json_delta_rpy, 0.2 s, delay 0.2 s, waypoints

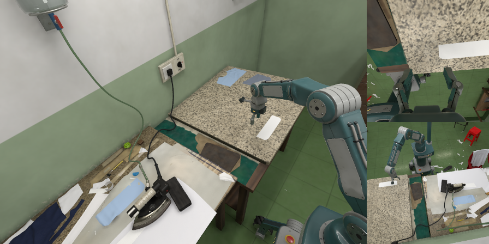R 474 -382 919, -1 1 -100, -17 -98 0, 55. Base. Camera 293 389 1636, 50 -55 -67, -81 -56 -15

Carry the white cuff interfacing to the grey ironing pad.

{"arm": {"position": {"x": -35.1, "y": -53.4, "z": -49.2}, "rotation": {"roll": -0.5, "pitch": 0.1, "yaw": 1.9}, "grip": 0.74}, "base": {"forward": 0.0, "left": 0.4, "turn_left": 0.0}}
